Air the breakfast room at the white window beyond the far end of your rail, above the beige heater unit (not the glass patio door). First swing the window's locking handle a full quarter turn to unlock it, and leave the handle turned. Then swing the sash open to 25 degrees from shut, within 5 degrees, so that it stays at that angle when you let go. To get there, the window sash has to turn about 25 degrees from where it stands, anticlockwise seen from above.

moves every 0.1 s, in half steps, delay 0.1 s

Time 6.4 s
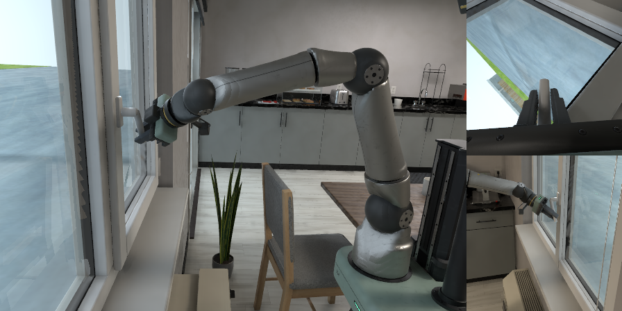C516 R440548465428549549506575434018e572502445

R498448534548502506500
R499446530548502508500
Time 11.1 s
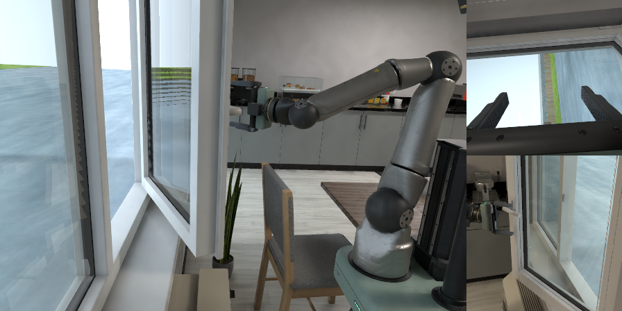C516 R500530508421499561500600501110e631499476

R542500544500530500500
R531500527500522500500
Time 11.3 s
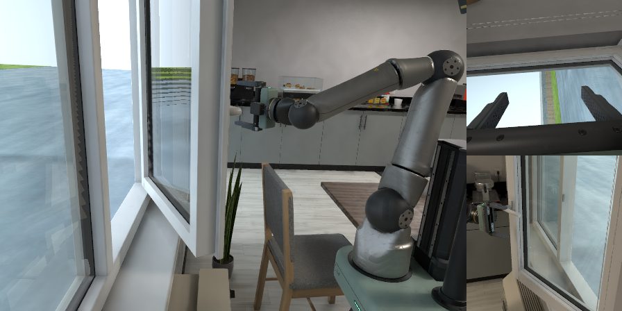C516 R505530514430499572500600501110e631499474

R517500513
hold
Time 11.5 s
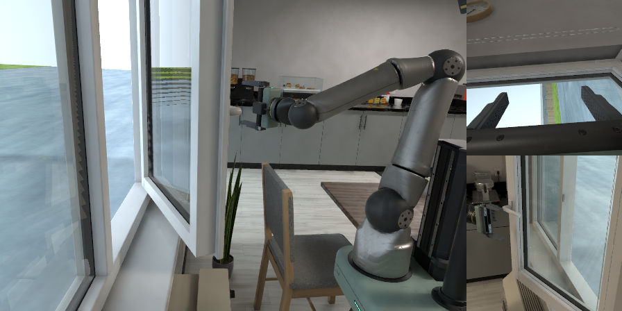C516 R509530517437499577500600501110e631499473

hold
hold
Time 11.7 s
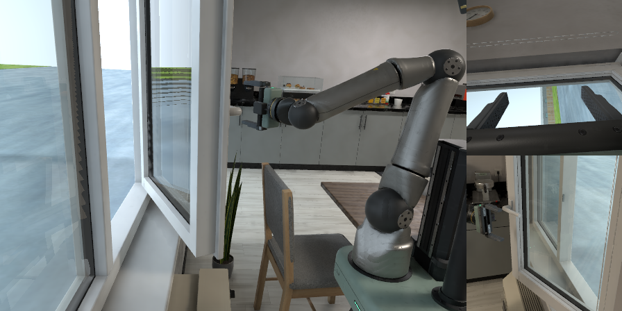C516 R509530518438499578500600501110e631499473

R500498500
hold
hold
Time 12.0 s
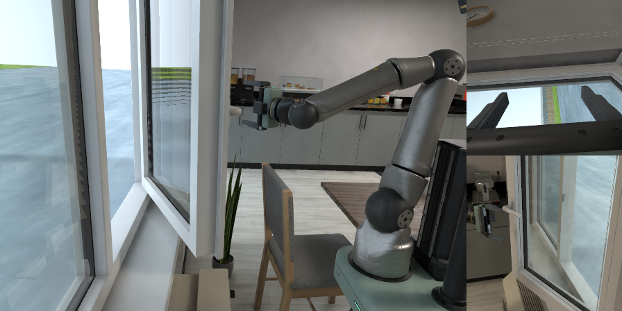C516 R509530518438499578500600501110e631499473

hold
hold
